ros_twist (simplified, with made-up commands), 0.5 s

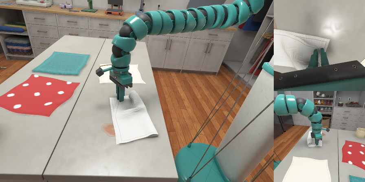R 717 115 895, -4 6 -100, 56 -83 -7, 10. Camera 701 700 1317, -8 -84 -54, -99 3 10

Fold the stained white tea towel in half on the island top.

twist: {linear: {x: 0.005, y: -0.008, z: 0.000}, angular: {x: 0.06, y: 0.03, z: 0.00}}
gripper: {position: 0.003}
